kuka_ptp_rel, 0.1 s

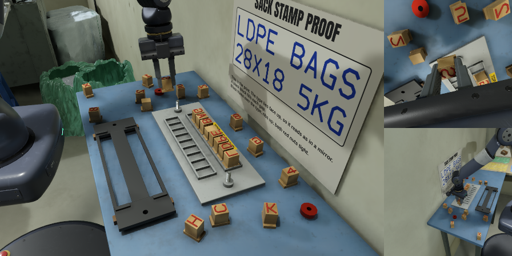R joints -29 36 94 -10 50 -55, 451 181 88, 7 -11 -99, 100 1 7, 25. Torso joints 480. Camera 387 -552 460, 15 80 -59, 98 -18 -1

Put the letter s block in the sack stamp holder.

PTP_REL {A1 2.18, A2 0.59, A3 -0.66, A4 -1.46, A5 -0.83, A6 -3.94}
GRIP(14.0)
